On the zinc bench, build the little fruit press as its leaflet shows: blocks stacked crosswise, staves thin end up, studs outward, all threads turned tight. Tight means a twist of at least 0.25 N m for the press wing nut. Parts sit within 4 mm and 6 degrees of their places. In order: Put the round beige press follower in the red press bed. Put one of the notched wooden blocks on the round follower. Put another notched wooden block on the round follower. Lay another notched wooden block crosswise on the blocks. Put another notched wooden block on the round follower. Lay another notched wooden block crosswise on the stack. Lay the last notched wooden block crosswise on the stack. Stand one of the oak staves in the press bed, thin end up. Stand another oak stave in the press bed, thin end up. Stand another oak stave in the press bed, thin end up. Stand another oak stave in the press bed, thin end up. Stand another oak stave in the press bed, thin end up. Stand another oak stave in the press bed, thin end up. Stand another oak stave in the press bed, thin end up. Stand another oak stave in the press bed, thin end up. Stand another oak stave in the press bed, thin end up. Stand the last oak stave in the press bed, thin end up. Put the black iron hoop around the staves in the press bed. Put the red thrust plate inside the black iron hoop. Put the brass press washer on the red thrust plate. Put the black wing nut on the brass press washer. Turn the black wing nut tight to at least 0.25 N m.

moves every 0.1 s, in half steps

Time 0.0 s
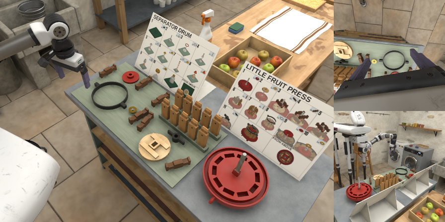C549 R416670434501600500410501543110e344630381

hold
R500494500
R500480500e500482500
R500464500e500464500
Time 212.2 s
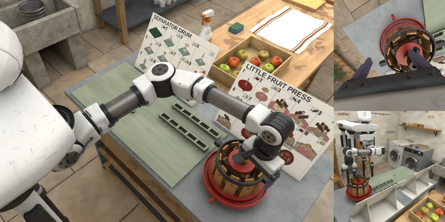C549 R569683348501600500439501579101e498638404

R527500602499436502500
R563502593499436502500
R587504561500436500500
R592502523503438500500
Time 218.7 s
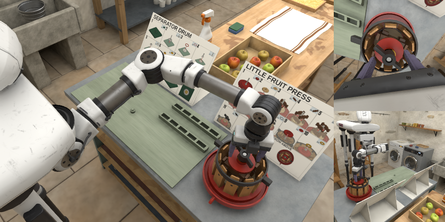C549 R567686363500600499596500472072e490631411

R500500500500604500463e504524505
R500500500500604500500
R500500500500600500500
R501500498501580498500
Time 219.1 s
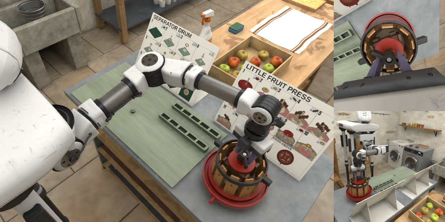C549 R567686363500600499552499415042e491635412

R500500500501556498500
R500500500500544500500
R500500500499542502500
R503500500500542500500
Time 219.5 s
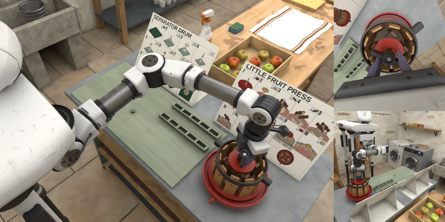C549 R567686363500600499521499402042e491636412

R503500500500542500500
R503500500498544499500
R503500500498542499500
R503500500500532500500
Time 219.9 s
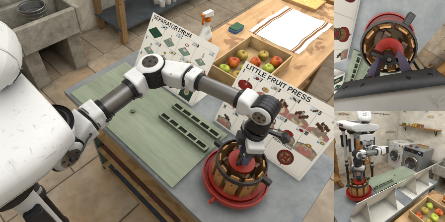C549 R567686363500600499492499400043e491637412

R503498500500522500500
R503498500501516498500
R500500500500496500500
hold
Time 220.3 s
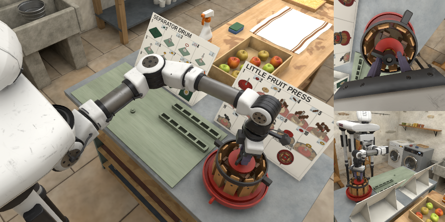C549 R567686363499600499488499401042e491637412

hold
hold
hold
R500484500500500500540
R500466500500500500540
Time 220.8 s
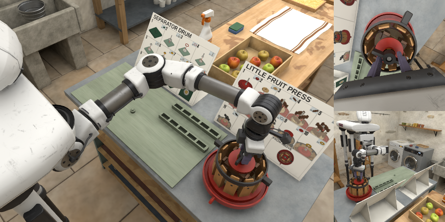C549 R567684363499600499488499401042e491637412

R500452500500500500540
R500446500500500500540
R502440501500500500540
R502434501500500500540
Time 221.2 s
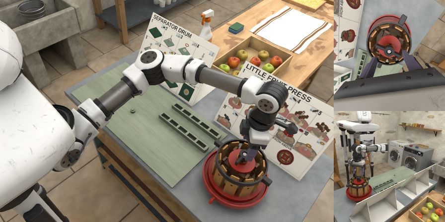C549 R567672363500600499488499401077e491631410

R500428500500498500540
R501426498
R501438498
R500456500
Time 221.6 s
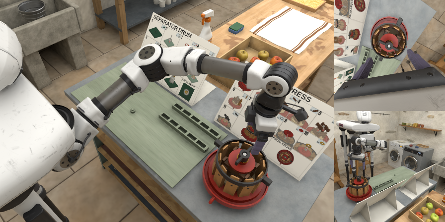C549 R567658363500600499489499401103e491624407

R502478501
hold
R500500500
hold
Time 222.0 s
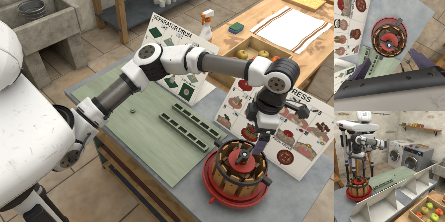C549 R567656363500600499489499401110e491623406

hold
hold
hold
hold
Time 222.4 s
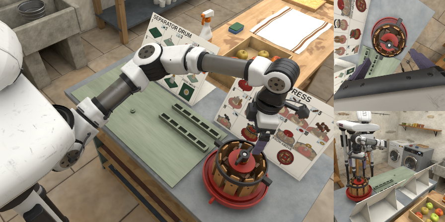C549 R567656363500600499489499401110e491623406

hold
hold
hold
hold
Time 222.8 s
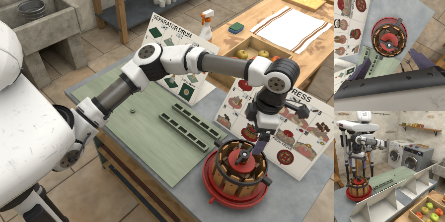C549 R567656363500600499489499401110e491623406

done
